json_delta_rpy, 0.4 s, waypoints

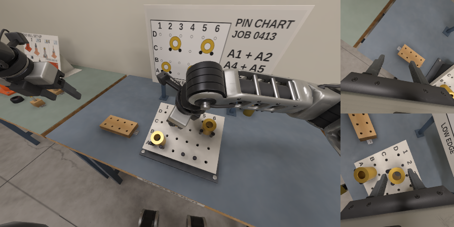R 401 16 155, 47 23 -85, 85 -39 37, 56. L 388 380 219, 43 8 -90, 18 -98 0, 68. Base. Head 6 44. Camera 122 8 433, 71 7 -70, 10 -99 0

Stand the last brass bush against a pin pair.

{"right": {"position": {"x": -9.0, "y": -60.9, "z": 36.5}, "rotation": {"roll": 2.2, "pitch": 0.8, "yaw": -0.6}}, "left": {"position": {"x": -0.1, "y": 0.0, "z": 0.2}}, "base": {"forward": -0.1, "left": 0.0, "turn_left": 0.0}, "head": {"pan": 0.1, "tilt": -0.1}}
